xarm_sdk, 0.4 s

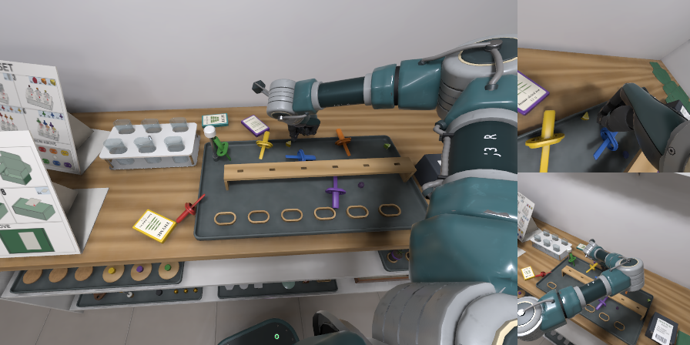R 572 -321 941, 4 1 -100, 38 -92 0, 0, tips 14 40 125, 17 49 125, 6 43 74, -10 40 66, -22 39 59. Base. Head -21 53. Camera 124 -31 1443, 57 -21 -80, -35 -94 0
arm.set_servo_cartesian([571.9, -321.3, 940.9, 179.9, -2.6, 22.5])
arm.set_gripper_position(0)
arm.move_thumb(14.2, 40.3, 125.0)
arm.move_index(17.1, 48.7, 124.7)
arm.move_middle(6.3, 43.5, 73.7)
arm.move_ring(-9.7, 40.3, 65.7)
arm.move_little(-21.6, 39.4, 59.3)
base.move(0.0, 0.0, 0.0)
head.move(-20.6, 52.7)

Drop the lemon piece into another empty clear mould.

arm.set_servo_cartesian([575.6, -319.6, 939.1, 180.3, -1.7, 14.2])
arm.set_gripper_position(72)
arm.move_thumb(15.2, 28.1, 124.5)
arm.move_index(15.1, 65.3, 126.4)
arm.move_middle(6.4, 43.5, 73.4)
arm.move_ring(-9.7, 40.3, 65.8)
arm.move_little(-21.4, 39.3, 58.9)
base.move(0.0, 0.1, 0.0)
